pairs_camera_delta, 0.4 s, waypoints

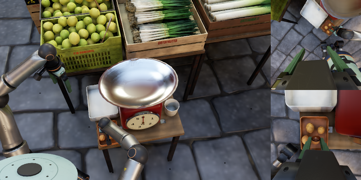R -152 244 1468, -2 33 94, 100 -8 5, 30. L -335 -20 1172, 1 55 83, 83 46 -32, 80. Camera 1983, -1 -55 -83

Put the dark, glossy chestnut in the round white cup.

R: position x=+1 y=-6 z=-17 rotation rx=-0.1 ry=+0.0 rz=+0.0 grip=-30 | L: position x=+0 y=+0 z=+0
